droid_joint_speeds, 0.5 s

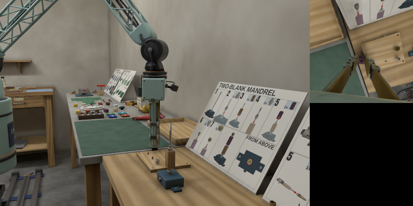R joints 37 50 92 0 38 -12, 713 -510 48, 0 0 -100, -42 -91 0, 29. Torso joints 176. Camera 394 -1458 346, 32 94 -15, 95 -32 0

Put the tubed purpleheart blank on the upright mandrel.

[0.00, 0.00, 0.00, 0.00, 0.00, -0.01, 0.86, 0.000]
